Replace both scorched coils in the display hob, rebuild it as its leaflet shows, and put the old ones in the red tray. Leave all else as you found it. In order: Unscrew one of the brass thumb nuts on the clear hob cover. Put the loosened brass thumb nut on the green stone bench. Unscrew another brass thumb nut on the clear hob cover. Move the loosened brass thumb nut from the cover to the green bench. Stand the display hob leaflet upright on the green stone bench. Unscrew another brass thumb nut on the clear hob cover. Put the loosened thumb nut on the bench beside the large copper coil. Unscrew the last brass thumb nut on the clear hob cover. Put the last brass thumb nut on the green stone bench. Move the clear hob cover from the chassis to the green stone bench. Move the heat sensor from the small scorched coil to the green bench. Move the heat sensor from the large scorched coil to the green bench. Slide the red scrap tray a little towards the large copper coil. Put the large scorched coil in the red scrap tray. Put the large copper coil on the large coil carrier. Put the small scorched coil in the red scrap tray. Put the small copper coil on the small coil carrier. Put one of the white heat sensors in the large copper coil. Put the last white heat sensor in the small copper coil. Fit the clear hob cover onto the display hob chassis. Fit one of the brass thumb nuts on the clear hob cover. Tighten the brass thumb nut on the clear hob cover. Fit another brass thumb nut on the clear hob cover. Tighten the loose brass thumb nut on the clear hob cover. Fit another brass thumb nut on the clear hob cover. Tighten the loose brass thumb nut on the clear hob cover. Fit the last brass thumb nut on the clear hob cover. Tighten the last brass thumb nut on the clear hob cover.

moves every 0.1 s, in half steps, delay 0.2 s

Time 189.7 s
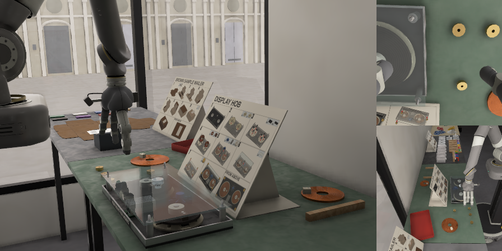C510 R447568574500600502461498592109t500428676i530625657m500561678r470624657e436416519

R561494403499498502500t500509500m500488500
R561494403499498502500t500509500m500488500
R562496406500500500500t500509500m500488500
R561496407502500501500t500510500m500488500
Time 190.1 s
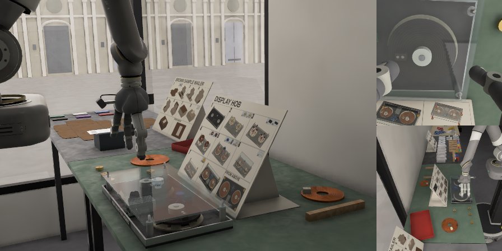C510 R461566552498600503460496591086t500438676i530625657m500547678r470624657e440413503

R557498410t500510500m500495500
R549508424t500509500m500495500
R536522444500500500500t500511500m500496500
R521528470t500512500
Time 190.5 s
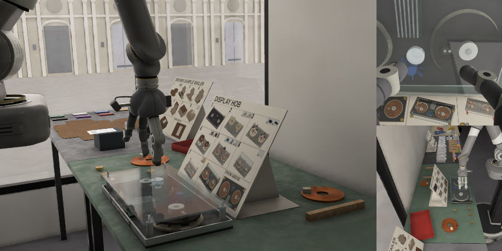C510 R473567533498600505459495591065t500448676i530625657m500537678r470624657e444412490

R508528488t500512500
R501516498t500502499m500496499
Rt500506498i500498502m500488497r500497502
Rt500502500i500500499m500498500r500500499
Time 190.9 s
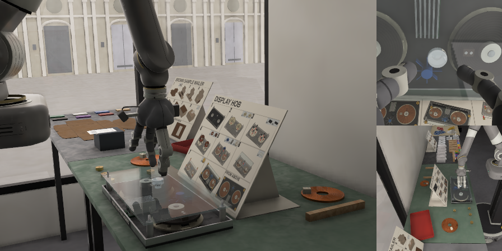C510 R476572528497600505459494591050t500460676i530625657m500533678r470624657e449415490

Rt500509499i500498502m500491498r500497502
R502502501t500503500i500502498m500506501r500502498
R500516500t500502500
R498530499i500503497
